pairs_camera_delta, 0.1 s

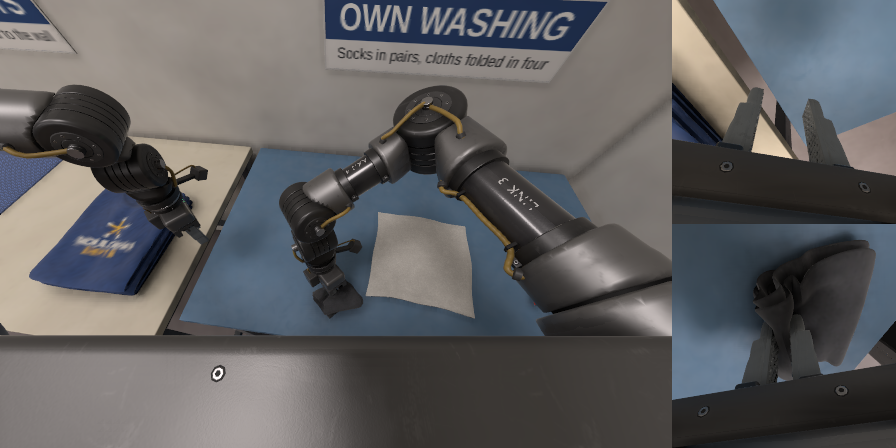R -16 169 594, 13 68 73, 58 55 -61, 12. L -337 21 546, 0 54 84, 66 64 -41, 38. Base. Head 0 57. Camera 1416, 0 -54 -84

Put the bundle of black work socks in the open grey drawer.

R: position x=+3 y=-1 z=-9 rotation rx=+3.6 ry=-1.8 rz=+1.5 grip=-6 | L: position x=+0 y=+0 z=+0 | base forward=+0 left=+0 turn_left=+0.0
